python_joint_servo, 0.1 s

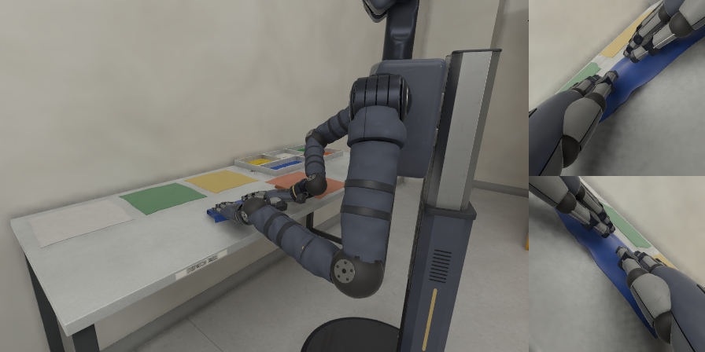R joints 57 22 -116 115 -14 -93 111, 425 -18 764, 40 3 -92, 91 7 40, 29, tips 56 104 74, 27 143 97, 4 153 102, -18 145 97, -40 123 85. L joints -4 28 -21 112 38 -37 -15, 474 114 765, 32 -25 -91, -72 56 -40, 30, tips 56 -104 75, 27 -144 97, 5 -153 102, -18 -145 97, -40 -123 85. Torso joints 679. Base. Camera 32 875 1211, 39 -87 -29, -91 -41 0
right.servo_j([0.997, 0.377, -2.023, 2.006, -0.247, -1.625, 1.931])
right.gripper.move(0.029)
right.move_thumb(0.056, 0.104, 0.074)
right.move_index(0.027, 0.143, 0.097)
right.move_middle(0.004, 0.153, 0.102)
right.move_ring(-0.018, 0.145, 0.097)
right.move_little(-0.040, 0.123, 0.085)
left.servo_j([-0.069, 0.487, -0.374, 1.956, 0.656, -0.641, -0.265])
left.gripper.move(0.030)
left.move_thumb(0.056, -0.104, 0.075)
left.move_index(0.027, -0.144, 0.097)
left.move_middle(0.005, -0.153, 0.102)
left.move_ring(-0.018, -0.145, 0.097)
left.move_little(-0.040, -0.123, 0.085)
torso.move(0.679)
base.move(0.000, 0.000, 0.000)

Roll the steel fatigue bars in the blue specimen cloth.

right.servo_j([1.006, 0.389, -2.015, 1.994, -0.240, -1.597, 1.930])
right.gripper.move(0.030)
right.move_index(0.027, 0.144, 0.097)
right.move_middle(0.004, 0.154, 0.102)
right.move_ring(-0.017, 0.144, 0.097)
left.servo_j([-0.043, 0.476, -0.383, 1.934, 0.656, -0.646, -0.266])
left.move_thumb(0.056, -0.103, 0.075)
left.move_index(0.026, -0.144, 0.097)
left.move_middle(0.004, -0.153, 0.102)
